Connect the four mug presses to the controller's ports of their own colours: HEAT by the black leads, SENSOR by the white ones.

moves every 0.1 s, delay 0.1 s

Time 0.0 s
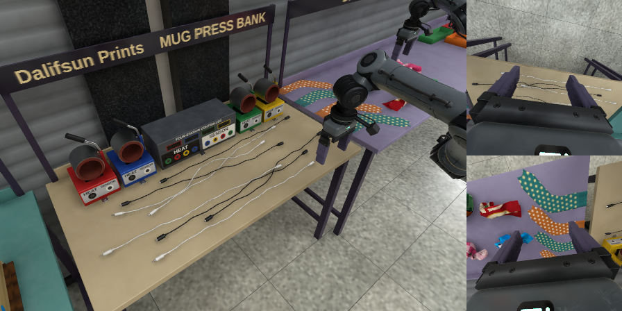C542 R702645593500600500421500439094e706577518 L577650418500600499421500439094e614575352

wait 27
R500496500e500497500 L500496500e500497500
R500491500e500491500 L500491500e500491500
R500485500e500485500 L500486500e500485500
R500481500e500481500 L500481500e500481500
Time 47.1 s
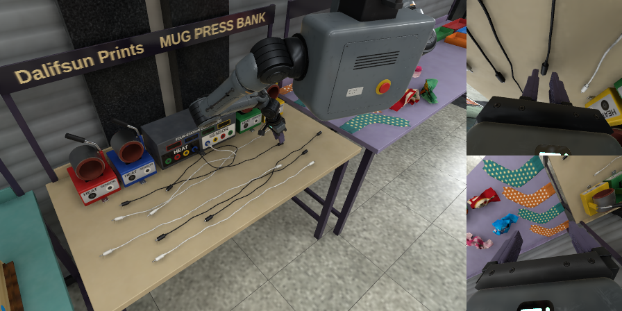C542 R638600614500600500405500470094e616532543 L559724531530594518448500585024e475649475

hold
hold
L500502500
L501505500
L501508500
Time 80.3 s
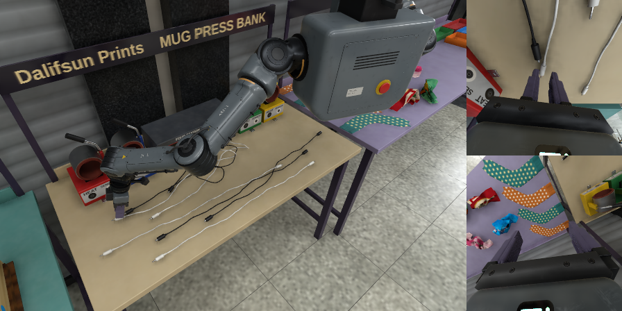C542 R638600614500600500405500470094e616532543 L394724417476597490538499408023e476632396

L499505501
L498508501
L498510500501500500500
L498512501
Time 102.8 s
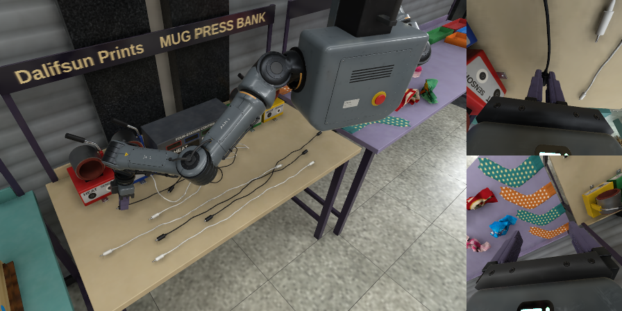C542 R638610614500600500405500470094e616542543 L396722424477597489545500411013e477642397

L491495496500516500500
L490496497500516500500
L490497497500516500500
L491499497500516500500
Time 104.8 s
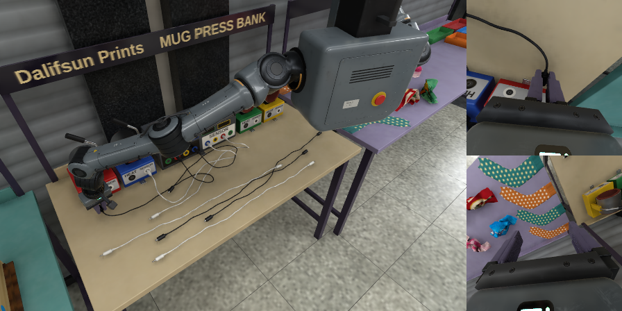C542 R638610614500600500405500470094e616542543 L376723421482597518429500430013e457626409

L492502509500505500500
L492502509500505500500e489496524
L491501510500505500500
L491501510499503500500
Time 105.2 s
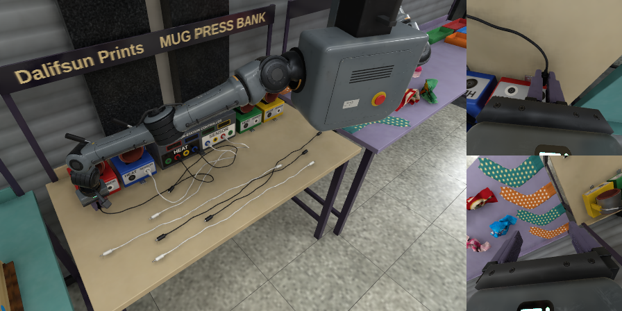C542 R638610614500600500405500470094e616542543 L372723426484597520423500436013e452625420

L490501511499502500500
L492501509
L494501506
L496502503
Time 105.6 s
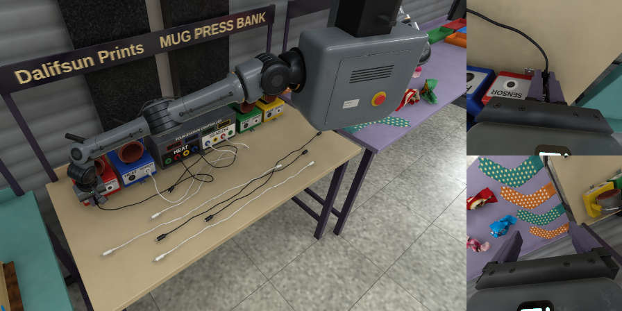C542 R638610614500600500405500470094e616542543 L368723431484597520421500438013e449623428

hold
hold
hold
hold
hold
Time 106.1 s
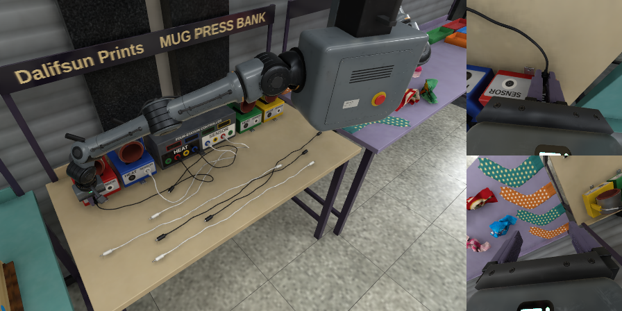C542 R638610614500600500405500470094e616542543 L367724431484597520421500438013e449623429

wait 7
L499499501
L499499502
L498499503
L497500502500501500500
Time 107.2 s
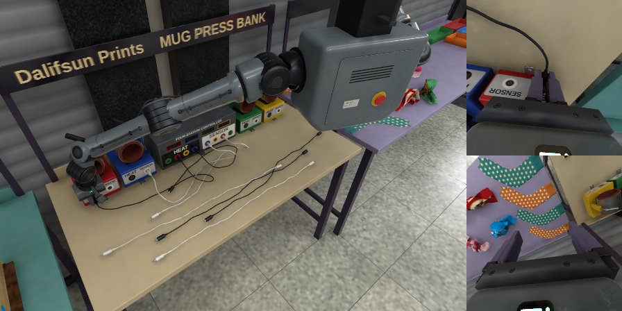C542 R638610614500600500405500470094e616542543 L367723432484597520421500438013e449623429

L497500502
L498500503
L498500503
L498500503
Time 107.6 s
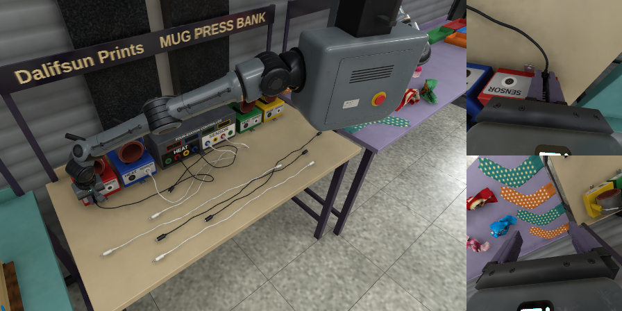C542 R638610614500600500405500470094e616542543 L366724433484597520421500439013e449623431

hold
hold
hold
L499500503
L498499504
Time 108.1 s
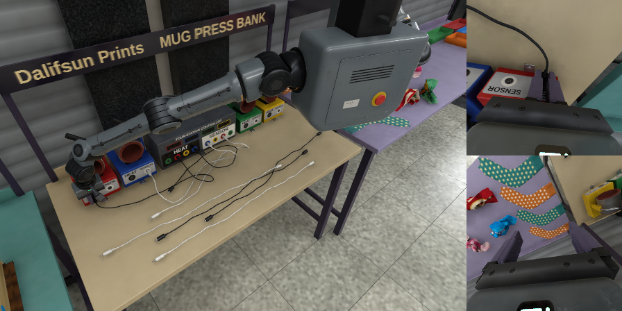C542 R638610614500600500405500470094e616542543 L366723433485597519421500439013e448623431

L497499505
L497498506501500500500
L496498506
L495498507
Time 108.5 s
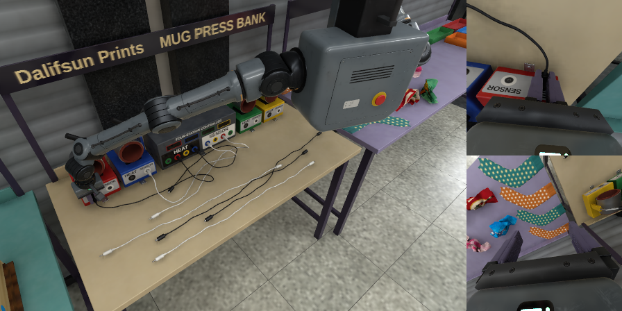C542 R638611614500600500405500470094e616542543 L366723433485597518421500438013e448623433

L494498508
L493497510
L493497510
L493497510
